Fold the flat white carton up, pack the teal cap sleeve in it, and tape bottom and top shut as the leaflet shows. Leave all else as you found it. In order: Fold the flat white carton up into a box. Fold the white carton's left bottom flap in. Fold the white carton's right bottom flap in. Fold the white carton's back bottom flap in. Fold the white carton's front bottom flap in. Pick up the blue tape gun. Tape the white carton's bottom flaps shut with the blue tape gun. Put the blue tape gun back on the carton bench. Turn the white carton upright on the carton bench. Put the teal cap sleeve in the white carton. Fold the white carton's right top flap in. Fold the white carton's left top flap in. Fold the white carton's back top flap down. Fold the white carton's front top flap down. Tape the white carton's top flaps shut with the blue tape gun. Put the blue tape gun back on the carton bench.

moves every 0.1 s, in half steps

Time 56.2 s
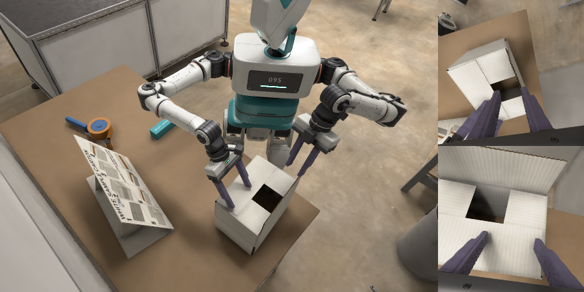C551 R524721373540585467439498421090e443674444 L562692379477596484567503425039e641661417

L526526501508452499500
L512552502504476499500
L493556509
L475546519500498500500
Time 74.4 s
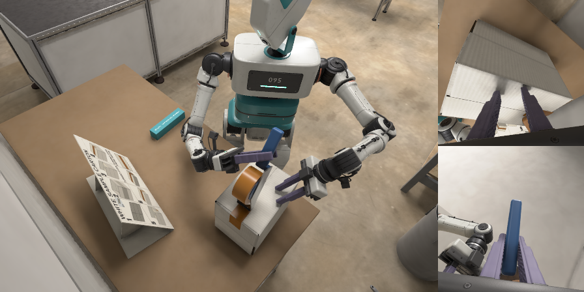C551 R547667376580447472444450434022e476738457 L553719374443582509492505400039e646687418

R516512516500498502500 L498524500498502500500
R520514519500500502500
R530516534498500504500
R544518552495500505500 L500524500
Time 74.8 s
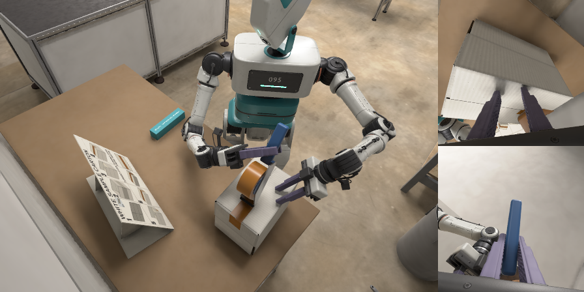C551 R551668381581448474445446436022e477740460 L553719374442581509491504400039e646688418

R554522563491500509500
R563526573489500511500
R565528575489498511500
R563528575489498511500
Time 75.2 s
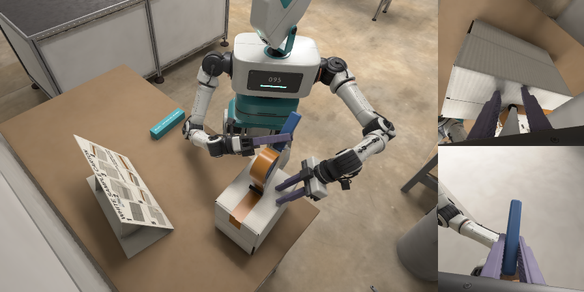C551 R563672396585453479450435442022e477744467 L553719374442581509491504400039e646688418

R562530570491498509500
R560530568491500509500
R560532566491500509500
R558532566493500507500
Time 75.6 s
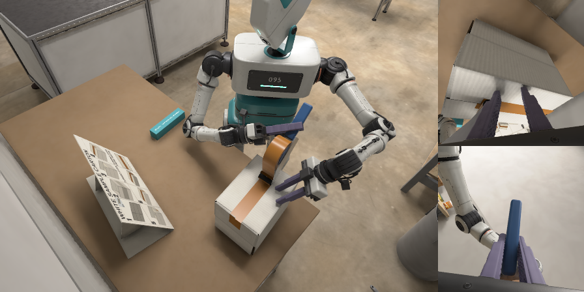C551 R576677412590459484457424451022e477746472 L553719374442581509491504400039e646688418

R554532565493498507500
R550530565495498507500
R546526554497500506500
R539520543500500502500
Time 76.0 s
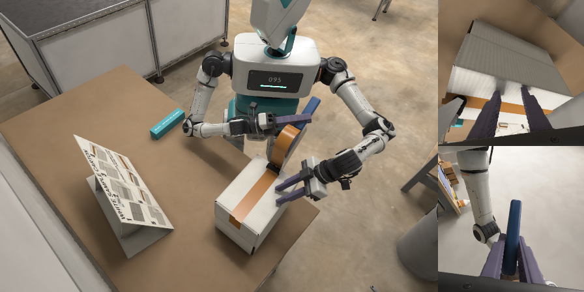C551 R588683427593465488464416460022e476747475 L553719374442581509491504400039e646688418

R530514534502498500500
R523512525502498500500
R513512512
R504514501
